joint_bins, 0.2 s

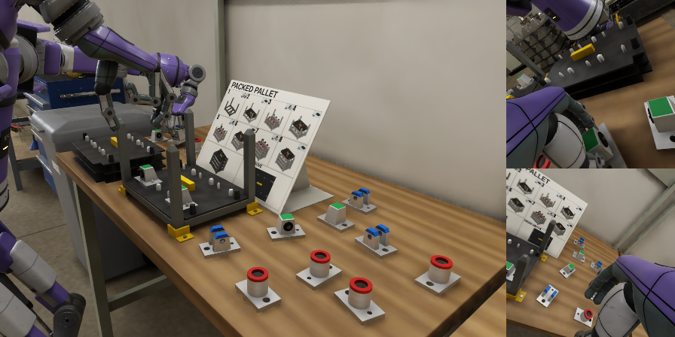R joints 151 92 -99 116 97 -81 9, 400 -370 305, 0 0 -100, 95 30 0, 45, tips 15 17 124, 23 77 125, 6 77 125, -10 40 66. L joints 98 58 -89 46 116 -105 -138, 433 457 53, 0 0 -100, 58 81 0, 26, tips 15 -27 124, 23 -68 125, 6 -68 125, -10 -41 59. Torso joints 466. Base. Camera 482 -972 451, 15 92 -36, 99 -16 0

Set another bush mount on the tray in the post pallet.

128 128 128 128 128 128 128 121 128 128 128 128 128 128 128 128 128 128 128 128 147 145 123 162 140 129 165 29 127 134 131 129 125 129 128 125 129 128 128 127 128 128 128 128
